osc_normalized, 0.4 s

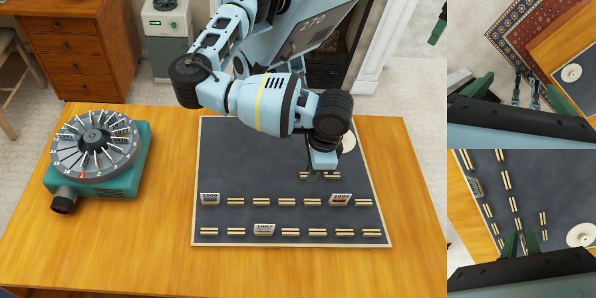R 483 -380 137, 0 0 -100, -83 56 0, 18. L 407 145 284, 0 0 -100, 0 -100 0, 110. Base. Camera 736 -804 818, -50 34 -80, 56 83 0

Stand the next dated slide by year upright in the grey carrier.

[0.319, 0.318, -0.099, 0.001, 0.007, 0.013, 0.68, 0.000, 0.000, 0.000, 0.000, 0.000, 0.000, -1.00, 0.000, 0.000, 0.000]
